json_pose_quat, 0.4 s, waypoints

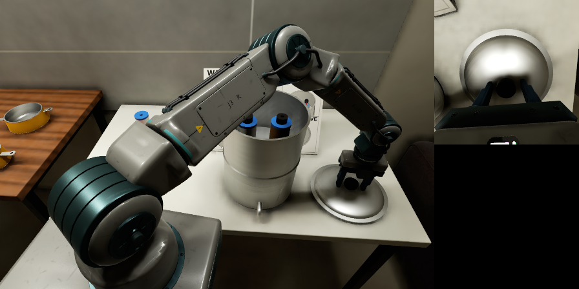R 470 -470 40, 0 0 -100, 0 -100 0, 60. Base. Camera -96 -194 679, 71 18 -68, 21 -98 -4
{"arm": {"position": [0.470, -0.470, 0.040], "rotation": [0.001, -1.000, 0.001, 0.000], "gripper": 0.060}, "base": [0.000, 0.000, 0.000]}

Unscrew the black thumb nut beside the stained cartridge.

{"arm": {"position": [0.469, -0.470, 0.056]}}
